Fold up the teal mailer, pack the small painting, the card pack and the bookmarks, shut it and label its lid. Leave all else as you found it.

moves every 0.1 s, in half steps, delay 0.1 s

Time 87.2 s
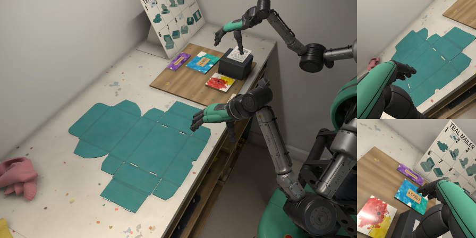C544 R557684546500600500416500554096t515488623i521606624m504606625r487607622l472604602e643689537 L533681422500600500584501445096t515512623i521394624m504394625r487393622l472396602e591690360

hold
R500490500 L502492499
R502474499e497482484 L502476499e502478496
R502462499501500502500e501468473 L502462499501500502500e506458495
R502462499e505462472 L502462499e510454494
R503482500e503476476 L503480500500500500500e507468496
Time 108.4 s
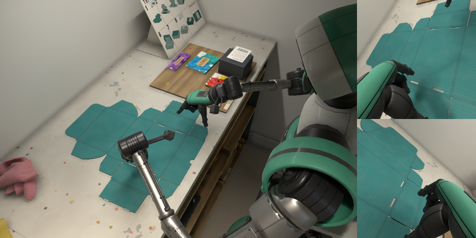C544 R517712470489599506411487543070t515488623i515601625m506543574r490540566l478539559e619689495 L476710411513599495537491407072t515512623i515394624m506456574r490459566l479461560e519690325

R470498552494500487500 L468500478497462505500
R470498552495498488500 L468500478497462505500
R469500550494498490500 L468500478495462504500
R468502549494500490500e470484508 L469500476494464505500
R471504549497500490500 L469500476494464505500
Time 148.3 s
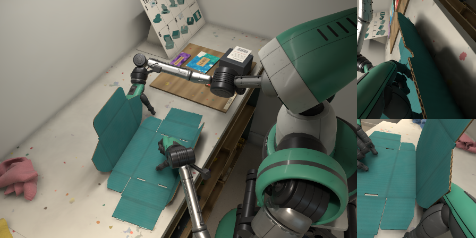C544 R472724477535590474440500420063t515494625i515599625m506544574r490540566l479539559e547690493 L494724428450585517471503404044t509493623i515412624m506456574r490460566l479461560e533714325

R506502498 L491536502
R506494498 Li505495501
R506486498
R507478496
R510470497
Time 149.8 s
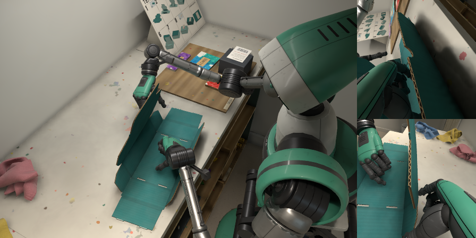C544 R483710473534590474440500420064t515494625i517601626m506544574r490540566l479539559e556695500 L494724428450585518471504404044t509493623i515411624m506456574r490460566l479461560e534714324

Ri502495501
Ri501496501
R503504500 Li505492500
R519500494500504500500i500496501e526508518
R535500489501508502500e546514532
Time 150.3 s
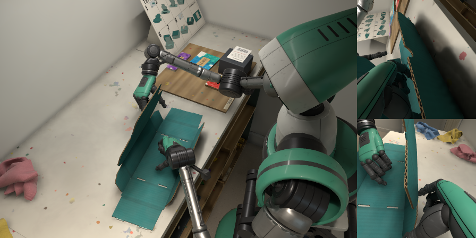C544 R484710472534590474439499421063t515494625i516600626m506544574r490540566l479539559e556695500 L494724428450585518471504404044t509493623i515411624m506456574r490460566l479461560e534714324

R542502485503510503500 Li505491500
R542504485503510503500
R539506485504512502500 Lt504498500
R536510487504512502500i501497501
R532514488501510502500
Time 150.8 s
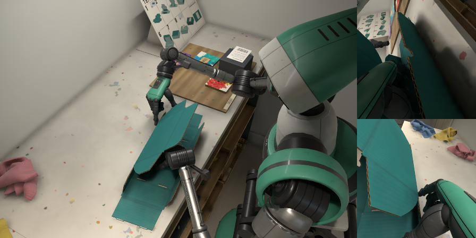C544 R495710468527592473430500428063t515494625i515599626m506544574r490540566l479539559e570701506 L494724428450585518471504404044t508493623i515411624m506456574r490460566l479461560e534714324

R531516490500508500500
R528518489500508497500i502496501
R523518490500506497500
R513514494i504494501 Lt505498501
Li505490500
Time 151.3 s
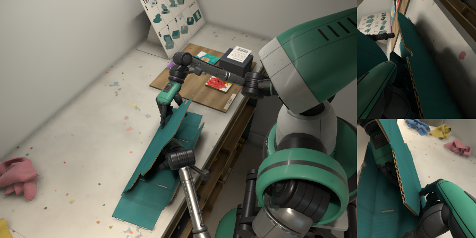C544 R502712465523593471424499435064t515494625i513602624m506544574r490540566l479539559e582705508 L494724428450585519471504404044t508493623i515411624m506456574r490460566l479461560e534714324

R502508499i505493502 Lt505497501
hold
R494504502502496499500i505492503
R474498509508492503500i506491503 Lt506497501
R453496516511490507500 Li506490500
R441504529509494508500
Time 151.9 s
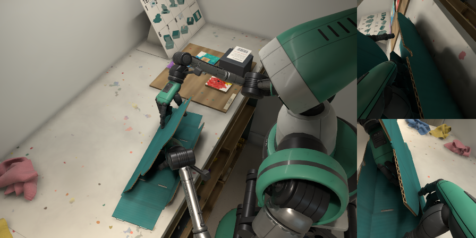C544 R499711466521595476426500433062t515494625i518598626m506544574r490540566l479539559e577703508 L494724427450585519471504404044t508492623i515411624m506456574r491460566l479461560e534714324

R440518541507496505500i501497501 Lt506498501
R445528550504496502500i501499501
R456534559501492502500i501500500
R478534569500486503500i498502499 Lt506498501
R495528565500484500500i496504499
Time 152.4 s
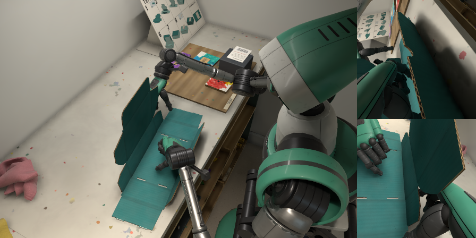C544 R487716477520596480429500429061t515494625i520595627m506544574r490540566l479539559e570700507 L493724427450585519471504404044t508492623i515411624m506456574r491460566l479461560e534714324

R500516540500490500500i496507498 Li505491500
R496508514
Lt506498501
hold
hold
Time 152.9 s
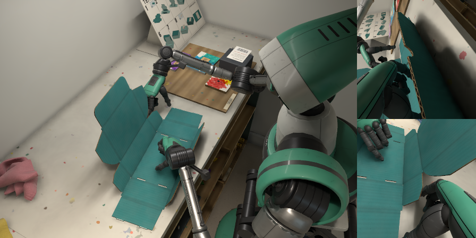C544 R487719485520596482435500424063t515494625i515599626m506544574r490540566l479539559e569698508 L493724427450585518471504404044t509492623i515410624m506456574r491460566l479461560e534714324

Lt506499500
R495504504
R494506505
Lt506499501
hold
hold
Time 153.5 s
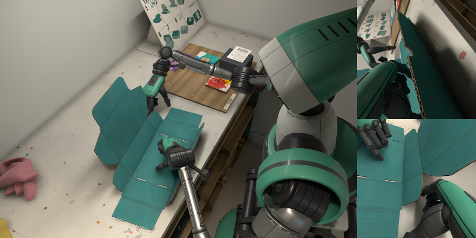C544 R487720485520596482435500424063t515494625i515599626m506544574r490540566l479539559e569698508 L493724428450585519471504404044t509493623i515410624m506456574r491460566l479461560e534714324

R520494512504494505500
R544486518508490509500
R549482502514492517500
R544482478518492524500 Lt506498501
R533486464519492526500 L494536502t506498501
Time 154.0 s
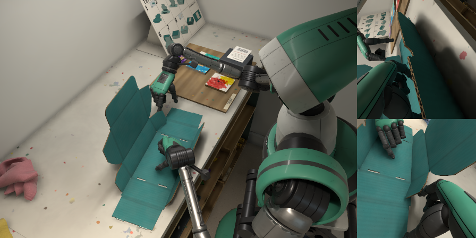C544 R497715485508599494440500420063t515494625i515600626m506544574r490540566l479539559e581699513 L493724428450585519471504404044t509493623i515411624m506456574r491460566l479461560e534714324

R521490461519494526500i501500499
R513496454518494527500
R508502448518496527500i501501499
R502510441515500524500i500504498
R496518437513506518500i500506497
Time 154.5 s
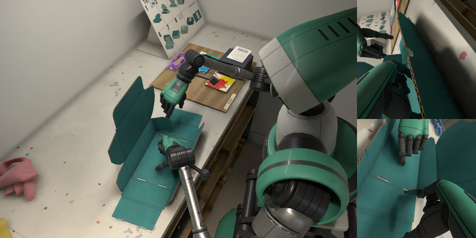C544 R500714474485598511443501418061t515494625i515595627m506544574r490540566l479539559e589701514 L493724428450585518471504404044t509493623i515410624m506456574r491460566l479461560e534714324

R481524440510508515500i500508496 Li504492500
R472522452506508510500i500510496
R492502494500502503500i500510495
R517480533495494494500 Li505492500
R523450536i500503499
